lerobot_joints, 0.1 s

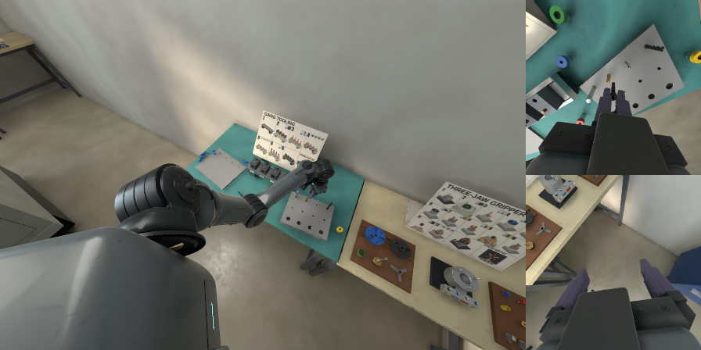R joints -3 11 -4 112 1 -71 8, 531 -294 1105, 61 -11 -79, -4 -99 11, 94. L joints 23 9 24 68 -34 -93 11, 529 427 1002, 0 0 -100, 4 -100 0, 12. Torso joints 679. Base. Head 76 56. Camera 177 69 1801, 14 55 -83, 97 -24 0
{"right_j1.pos": -3.0, "right_j2.pos": 11.4, "right_j3.pos": -3.5, "right_j4.pos": 111.8, "right_j5.pos": 0.6, "right_j6.pos": -71.4, "right_j7.pos": 7.6, "right_grip.pos": 100, "left_j1.pos": 23.0, "left_j2.pos": 9.3, "left_j3.pos": 24.3, "left_j4.pos": 67.7, "left_j5.pos": -34.1, "left_j6.pos": -92.7, "left_j7.pos": 10.6, "left_grip.pos": 13, "t1.pos": 678.9, "forward.pos": 0.0, "left.pos": 0.0, "turn_left.pos": 0.0, "pan.pos": 76.0, "tilt.pos": 55.7}

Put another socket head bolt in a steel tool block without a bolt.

{"right_j1.pos": -3.0, "right_j2.pos": 11.5, "right_j3.pos": -3.6, "right_j4.pos": 111.8, "right_j5.pos": 0.6, "right_j6.pos": -71.4, "right_j7.pos": 7.6, "right_grip.pos": 100, "left_j1.pos": 22.4, "left_j2.pos": 9.2, "left_j3.pos": 25.3, "left_j4.pos": 69.0, "left_j5.pos": -30.4, "left_j6.pos": -93.5, "left_j7.pos": 14.8, "left_grip.pos": 0, "t1.pos": 678.9, "forward.pos": 0.0, "left.pos": 0.0, "turn_left.pos": 0.0, "pan.pos": 76.0, "tilt.pos": 55.7}
